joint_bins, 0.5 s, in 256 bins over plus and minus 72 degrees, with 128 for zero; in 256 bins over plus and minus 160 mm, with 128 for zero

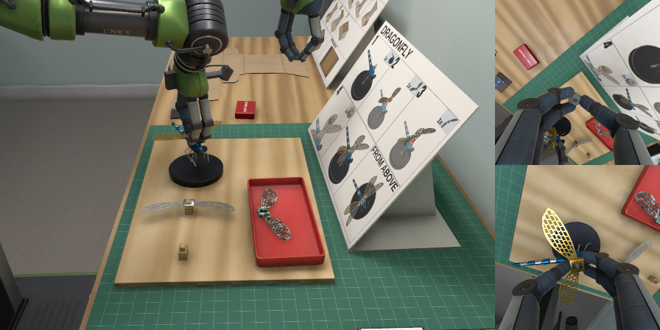R joints -16 15 64 37 -90 75, 494 -40 103, -1 -4 -100, 48 -88 3, 15, tips 0 -17 145, 12 16 147, -12 15 147. L joints -7 35 52 28 -56 134, 714 103 210, 0 0 -100, 73 -69 0, 5, tips 0 11 144, 12 -13 146, -12 -9 145. Torso joints 841. Base. Camera 569 -835 544, 3 84 -54, 100 -4 0

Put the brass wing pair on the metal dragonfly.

128 129 127 128 129 128 0 128 131 126 128 125 127 128 126 127 128 128 127 128 128 128 1 128 128 128 128 128 128 128 128 128 128 128 128 128
